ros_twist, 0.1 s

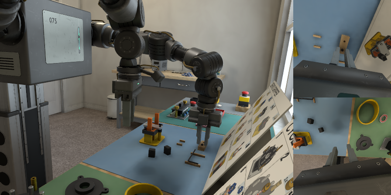R 440 -138 160, 0 0 -100, 11 -99 0, 30. L 646 88 32, -1 0 -100, 99 -17 -1, 16. Base. Camera 654 -676 361, -28 93 -23, 95 30 4

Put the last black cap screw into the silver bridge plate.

right_twist: {linear: {x: 0.000, y: 0.000, z: 0.000}, angular: {x: 0.00, y: 0.00, z: 0.00}}
right_gripper: {position: 0.030}
left_twist: {linear: {x: 0.005, y: -0.003, z: -0.014}, angular: {x: 0.00, y: 0.00, z: 0.00}}
left_gripper: {position: 0.016}
cmd_vel: {linear: {x: 0.000, y: 0.000}, angular: {z: 0.00}}
